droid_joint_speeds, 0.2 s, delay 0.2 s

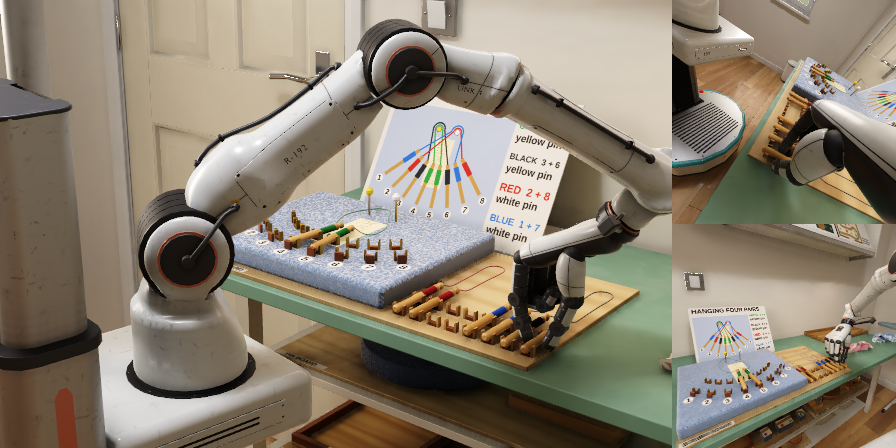R joints 28 46 75 -13 111 -168, 547 -184 34, -17 -1 -99, -18 98 2, 4, tips 21 48 177, 22 84 178, 9 62 105, -14 57 94, -30 55 85. Torso joints 453. Camera -602 -1124 713, 60 73 -33, 78 -63 0

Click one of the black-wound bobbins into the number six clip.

[0.00, 0.00, 0.01, 0.00, -0.01, 0.00, 0.97, 0.000, -0.001, -0.005, 0.000, 0.000, 0.000, 0.000, 0.000, 0.000, 0.000, 0.000, 0.000, 0.000, 0.000, 0.000, 0.000]
